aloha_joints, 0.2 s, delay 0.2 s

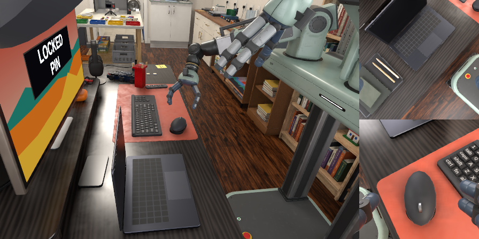R joints 26 68 44 44 -73 -13, 513 -217 114, 32 59 -75, 88 -48 0, 92, tips 0 -55 146, 12 54 147, -12 54 146. L joints 23 116 21 22 -101 22, 499 266 443, 35 -25 -90, -76 -64 -12, 126, tips 0 75 145, 12 -74 147, -12 -74 147. Torso joints 690. Camera 713 703 578, -18 -85 -50, -98 17 7
[0.408, 2.025, 0.021, 0.388, -1.771, 0.388, 1.00, 0.000, 0.075, 0.145, 0.012, -0.074, 0.147, -0.012, -0.074, 0.147, 0.457, 1.189, 0.044, 0.774, -1.266, -0.232, 0.73, 0.000, -0.055, 0.146, 0.012, 0.054, 0.147, -0.012, 0.054, 0.146, 0.690]

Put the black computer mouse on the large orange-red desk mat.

[0.408, 2.025, 0.021, 0.388, -1.771, 0.388, 1.00, 0.000, 0.075, 0.145, 0.012, -0.074, 0.147, -0.012, -0.074, 0.147, 0.519, 1.261, 0.032, 0.751, -1.358, -0.223, 0.73, 0.000, -0.056, 0.146, 0.012, 0.054, 0.147, -0.012, 0.054, 0.147, 0.690]
